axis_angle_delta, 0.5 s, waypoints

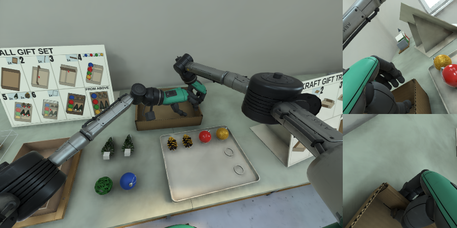R 651 -274 21, -1 14 -99, 1 -99 -14, 3, tips 16 34 123, 20 52 124, 4 51 124, -12 49 121, -28 51 109. L 519 -204 85, -1 -57 -82, 0 82 -57, 33, tips 15 -22 125, 21 -71 125, 4 -71 125, -12 -72 122, -27 -74 109. Base. Head -14 38. Camera 144 -21 483, 67 -19 -72, -24 -97 3

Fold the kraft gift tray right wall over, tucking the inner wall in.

right position: 0.0 0.0 -0.1; rotation: 0.99 0.10 -0.01 0.1; gripper: 0.1; thumb: -0.2 3.4 -1.7; index: -0.1 -1.9 -1.0; middle: 0.1 -0.8 -0.4; ring: 0.0 -0.6 -0.3; little: 0.0 0.0 0.0
left position: -0.4 -2.5 -1.1; rotation: 0.23 -0.17 0.96 1.5; gripper: 3.3; thumb: 0.0 -0.1 0.0; index: 0.0 0.0 0.0; middle: 0.0 0.0 0.0; ring: 0.0 0.0 0.0; little: 0.0 0.0 0.0
base: 0.0 0.0 0.0
